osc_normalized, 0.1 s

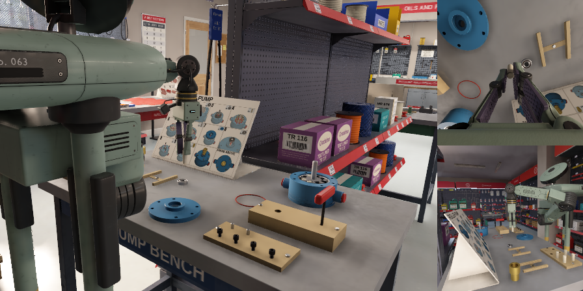R 591 132 137, 0 0 -100, 35 94 0, 11. Base. Camera -161 -561 399, 78 58 -24, 61 -79 3

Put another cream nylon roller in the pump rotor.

[0.084, -0.121, -0.002, 0.000, 0.002, -0.053, 1.00, 0.000, 0.000, 0.000]
